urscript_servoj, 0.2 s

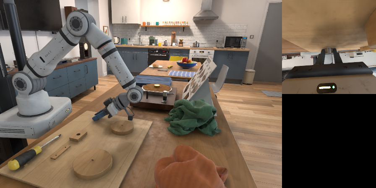R joints 6 44 104 -5 89 -3, 402 -60 23, -84 0 -54, 0 -100 0, 27. Torso joints 405. Base. Camera 649 -790 401, -4 94 -33, 100 5 2
servoj([0.1128, 0.7633, 1.8178, -0.0935, 1.5525, -0.0586])
rq_move(192)
set_torso([0.405])
set_base([0.000, 0.000, 0.0000])

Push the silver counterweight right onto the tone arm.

servoj([0.1134, 0.7507, 1.8167, -0.0942, 1.5657, -0.0599])
rq_move(254)
set_base([0.000, 0.000, -0.0001])
